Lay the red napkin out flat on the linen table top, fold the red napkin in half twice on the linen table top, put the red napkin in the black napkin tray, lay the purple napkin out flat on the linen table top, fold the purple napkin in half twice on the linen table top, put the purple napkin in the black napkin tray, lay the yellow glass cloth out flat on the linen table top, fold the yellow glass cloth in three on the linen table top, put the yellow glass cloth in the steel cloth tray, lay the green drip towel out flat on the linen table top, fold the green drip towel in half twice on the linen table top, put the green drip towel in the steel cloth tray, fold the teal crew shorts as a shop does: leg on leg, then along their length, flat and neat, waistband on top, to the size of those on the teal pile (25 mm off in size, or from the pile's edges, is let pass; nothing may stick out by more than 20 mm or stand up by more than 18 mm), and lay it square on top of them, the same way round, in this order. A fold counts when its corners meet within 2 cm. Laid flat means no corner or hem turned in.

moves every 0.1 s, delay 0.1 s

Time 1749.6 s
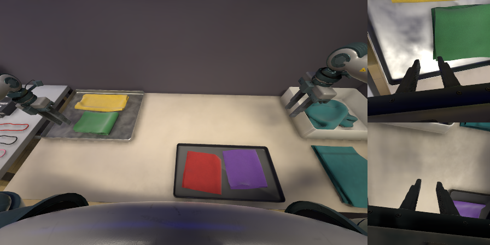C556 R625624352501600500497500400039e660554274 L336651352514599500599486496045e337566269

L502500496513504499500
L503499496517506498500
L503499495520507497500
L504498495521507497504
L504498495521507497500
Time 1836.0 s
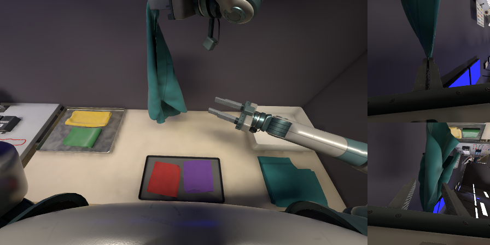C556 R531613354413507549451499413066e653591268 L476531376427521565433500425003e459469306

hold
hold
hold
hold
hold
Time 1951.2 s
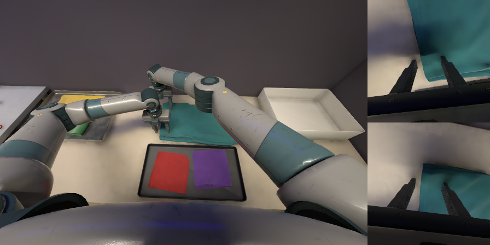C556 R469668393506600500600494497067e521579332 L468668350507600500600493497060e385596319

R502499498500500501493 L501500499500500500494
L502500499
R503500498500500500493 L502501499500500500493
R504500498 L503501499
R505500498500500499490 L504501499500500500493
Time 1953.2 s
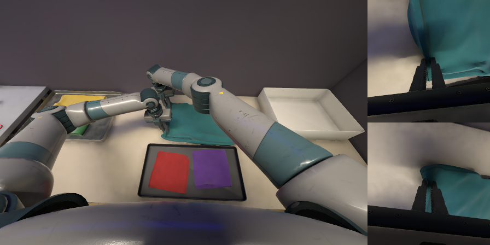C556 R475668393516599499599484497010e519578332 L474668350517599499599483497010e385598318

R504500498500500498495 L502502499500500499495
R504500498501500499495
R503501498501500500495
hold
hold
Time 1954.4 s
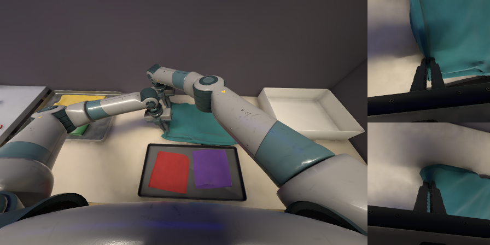C556 R476667393516599500599484497007e521578333 L475667350516599500599484497009e385598318

R515472497500500509500 L513473498500500509500e525484524
R516470496500500509500 L514472498501500509500
R517471496500500507500 L516473497500500507500
R519472497500501506500 L518474498500500506500
R520474498499500505500 L519475498500500506500
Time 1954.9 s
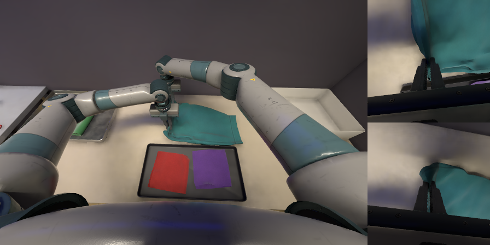C556 R481656392504600501600496497007e543572340 L479656349504600500600496497009e394592327

R522475498499500505500 L520475498500500505500
R522476498500500505500 L522476498500500504500
R523478497500500504500 L523477498500500504500
R520481497 L520481498
R516485498499500502500 L516485498
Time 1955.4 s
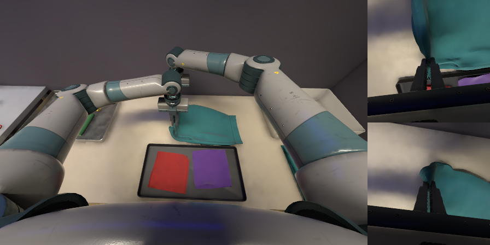C556 R489647392498600501600502497006e559567342 L488647349498600500600502497009e405588334

R510490499 L510491499
R505495499
hold
hold
hold
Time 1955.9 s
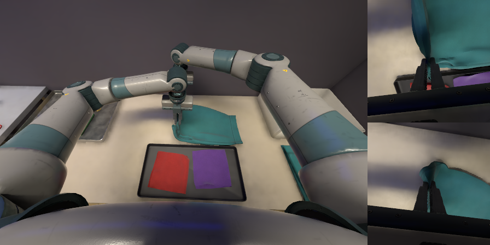C556 R493644392496600500600504497006e564565342 L491644349497600500600503497009e410586336

hold
R500500499
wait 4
R505496498501500501500 L506496498501500501500
R512492498 L512492498501501502500e515486508
R521487498501500502500 L521488498500501503500e525476514
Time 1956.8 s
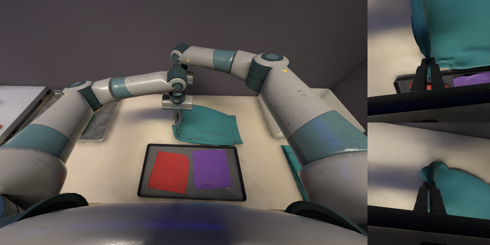C556 R493644392496600500600504497006e564565342 L491644349497600500600503497009e410586336

R530485498500500504500 L529485499500500504500
R534486497500500506500 L534486498500500505500e542469517
R536487498500500507500 L536487498500500507500e549470515
R536490497500500508500 L536490498501500508500e553469513
R537494497500500509500 L536493498501500509500e556471510
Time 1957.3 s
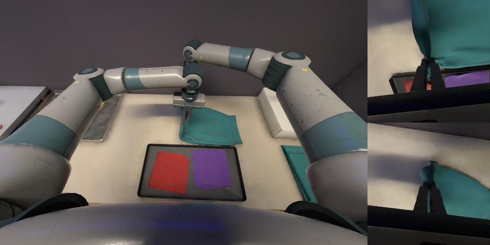C556 R504639392491600501600509497006e579563341 L502639349491600500600509497009e424576342

R537499497500500509500 L536498498501500509500
R537503498500500509500 L536502498501500508500e557487502
R536507498500500509500 L536507497501500508500
R535510498500500509500 L534510497501500508500e556493495
R533514498500500509500 L533514497501500509500e558491492
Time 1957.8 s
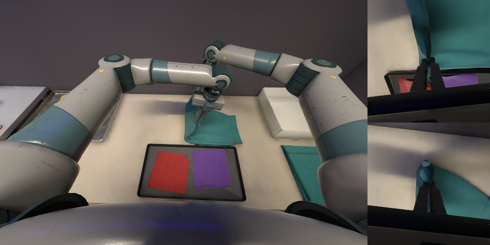C556 R519639391478598501598522497006e598566335 L517639348478598500597522497009e447567345

R530517497500500509500 L531517498501500509500
R528521498500500510500 L528520498501500509500
R525523499501500510500 L526523498501500509500
R524526499501500509500 L524525498501500508500
R522527499501500507500 L522527498501501506500
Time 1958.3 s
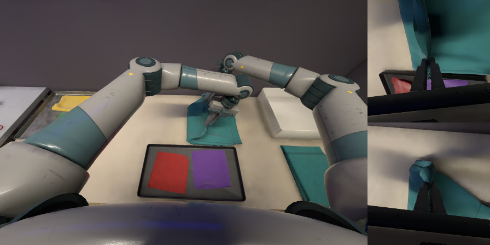C556 R531648391465594501594535497006e611574327 L530648348465594500594535497009e470568340

R518524499501500505500 L518524498501501505500
R513520499 L513519498
R507512498500500502500 L507511498
R503505499
L500501499500500500500
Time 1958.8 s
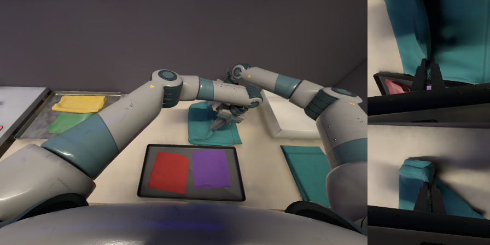C556 R538657391458591501591542497006e616581322 L537657348458591501591542497009e483574334

hold
hold
hold
hold
hold
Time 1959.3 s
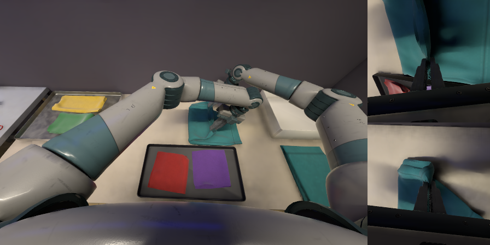C556 R539658391458591501590542497006e616581322 L537658348458591501591542497009e484575333

R498498499 L497499498
hold
R498498499
R498498499
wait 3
B500496500
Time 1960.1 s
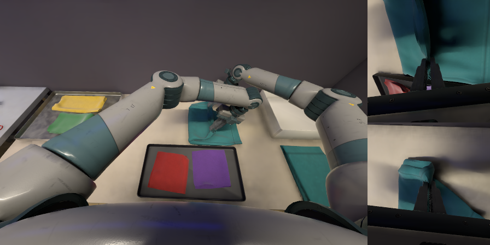C556 R538658391458591501591542497006e616581322 L537658347458591501591542497009e484575334

B500487500
B500478500
B500478500
L502499499 B500488500
hold
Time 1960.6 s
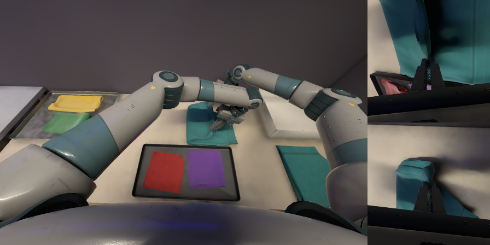C556 R538658391458591501590542497006e616581322 L537658347458591501591542497009e484575334

hold
hold
hold
hold
hold
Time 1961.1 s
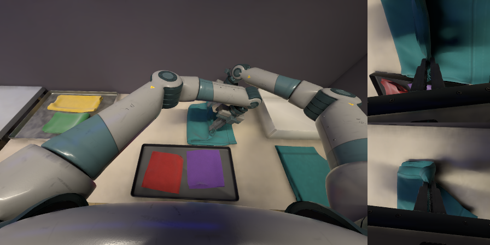C556 R539658391458591501591542497006e617581322 L537657348458591501591542497009e485575334

hold
hold
hold
hold
R500499499
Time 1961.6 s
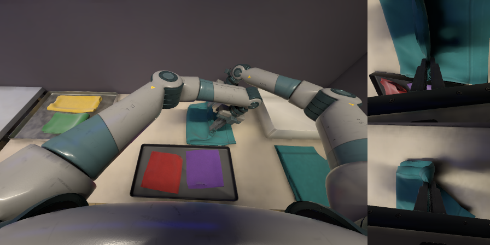C556 R538658391458591501591542497006e616581322 L537658348458591501591542497009e484575334

hold
hold
R501500498 L500500498
R504501497500501500500 L501503498500501500500
R508504495499502500500 L504506496499502500500
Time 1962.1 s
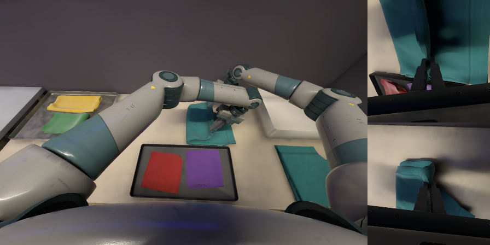C556 R538658391458591501591542497006e616581322 L537658348458591501591542497009e484575334

R510506494499503500500 L505508496499503500500
R511509494498504500500 L506509495499504500500
R510510495498504500500 L505510495499504500500
R508509496 L503508496499503500500
R505507496499503500500 L501506496499503500500
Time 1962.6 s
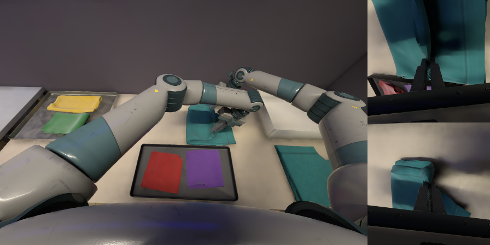C556 R542661389458591501590542493006e618583319 L539661346458591501590542493009e486577332

R503504497 L500503497
hold
hold
R499499499 L499499499
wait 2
R500501499500500499500 L500500499500500499500
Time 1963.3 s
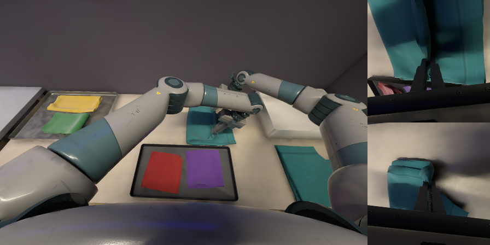C556 R544663389458591501590542490006e619584318 L540663346458591502590542490009e487578331

R502503499500500498519 L502502499500500498516
R507504499500500493500 L506503499500500493500
R512504499500500489506 L511503498499500489514
R516503498500500486500 L515502498499500486500
R519503497499500485500 L519502497499500485500
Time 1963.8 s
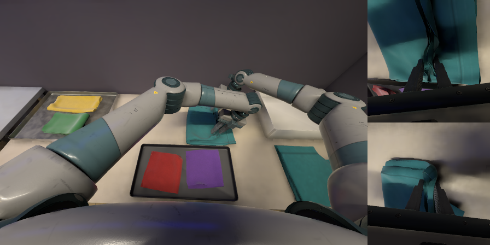C556 R547665389465594501593535490026e618583319 L542664346465594501593535490026e485579332

R522501497499500486500 L522502497500500486500
R524500496499500488500 L523500496500500488500
R525496497500500489500 L524496497500500489505
R524490497500500488509 L523490498499500489509e497497502
R518478499500500489500 L517478500499499489500
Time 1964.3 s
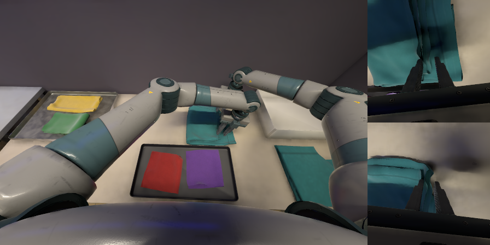C556 R556665388482598501598518490026e618578321 L552665345482598501598518489035e481580333

R509466502500499490526 L509466502500499490518
R495456506500498492500 L493458505500498491500
R482452509499498493539 L477454507500498493512
R471454511499498493500 L462457508500498494500e448479521
R464459511499498494505 L454462508500498495505
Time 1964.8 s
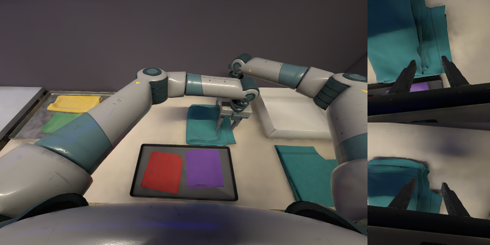C556 R557651390494600500599506491065e616570325 L551650347495600501600505491065e472575338

R466467510 L457471506499499496500
R472476507500499497500 L464479505499499497500
R483486504 L478487502
hold
R497497499
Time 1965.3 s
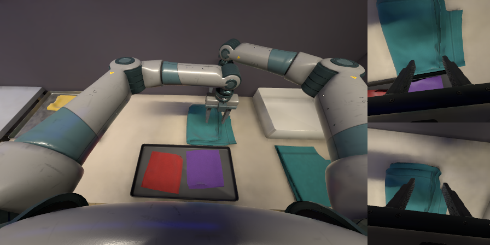C556 R546640394500600500600500493071e606563332 L538640349501600500600500493070e453569344

hold
hold
L498499499
hold
hold
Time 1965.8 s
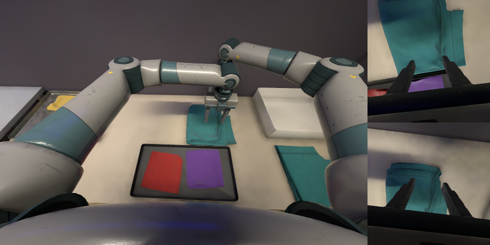C556 R546640393500600500600500493071e605563332 L537640349500600500600500493070e452569344

L498499499
hold
R499499499
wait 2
R490499499500500500505 L490499499500500500505
R479499500500500500515 L479499499500500500515
R464499500 L463499500
